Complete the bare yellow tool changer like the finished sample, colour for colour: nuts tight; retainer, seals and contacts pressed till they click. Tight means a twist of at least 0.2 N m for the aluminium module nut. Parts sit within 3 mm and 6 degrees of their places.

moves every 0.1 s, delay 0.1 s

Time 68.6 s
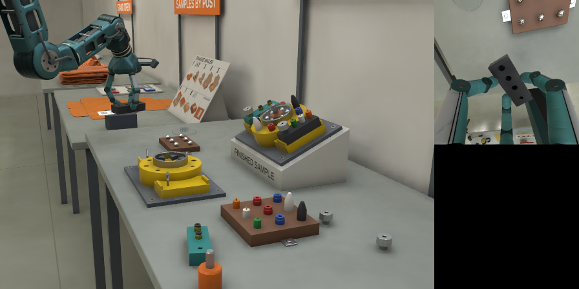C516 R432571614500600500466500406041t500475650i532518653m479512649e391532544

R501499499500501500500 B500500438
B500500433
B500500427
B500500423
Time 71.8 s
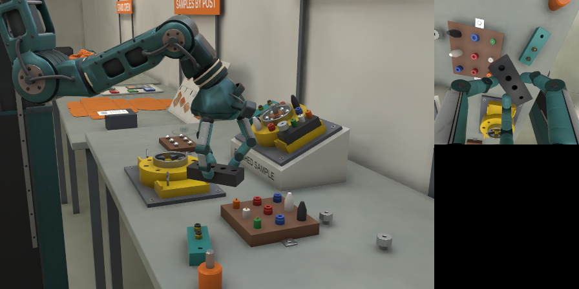C516 R501571460500600500400500496041t500475650i532518653m479512649e421532469

hold
R501501497500500500500
hold
R499499502
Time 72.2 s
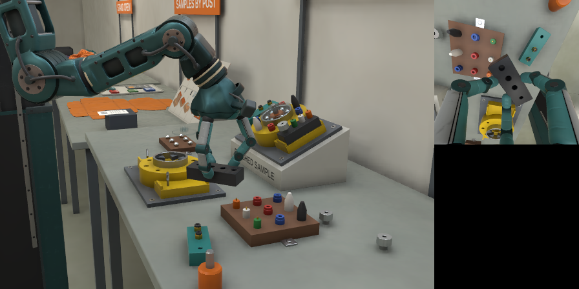C516 R501571459500600500400500495041t500475650i532518653m479512649e421532470

hold
hold
R497500505500496500500
R493499513500492500500
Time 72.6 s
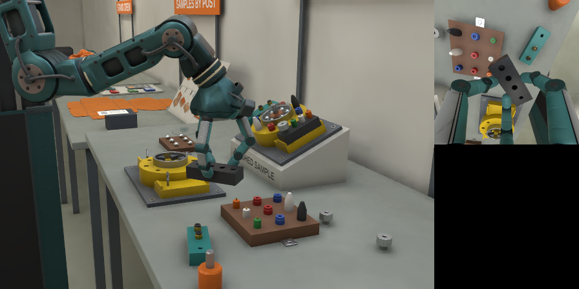C516 R501571460500600500400500495041t500475650i532518653m479512649e421532470

R488499525500486500500
R483498535500481500500
R481498542500478500500
R479498544501476500500
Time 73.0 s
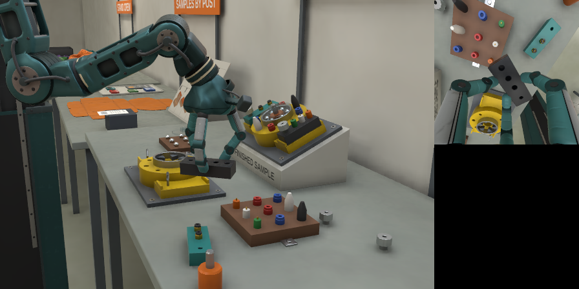C516 R496571469500600499403500476041t500475650i532518653m479512649e416533472

R479499544501475500500
R479500544501475501500
R480503542501477501500
R482505539500479500500
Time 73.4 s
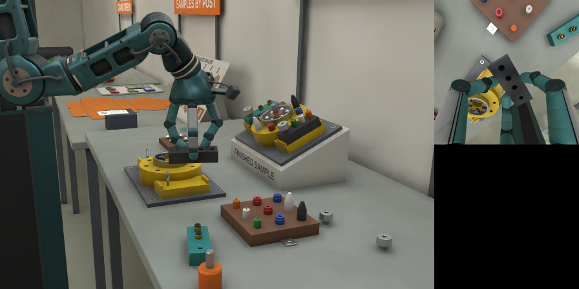C516 R487571489500600500418500442041t500475650i532518653m479512649e410534474

R486511531500483500500
R491515522501488501500
R495516511501494501500
R499514503501498500500
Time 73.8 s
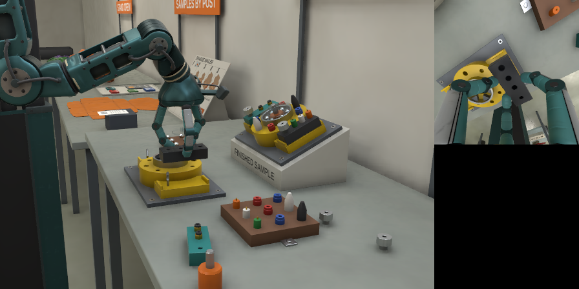C516 R481575502500600499436499423040t500475650i532518653m479512649e407534475

R500508500
R500502500
hold
hold
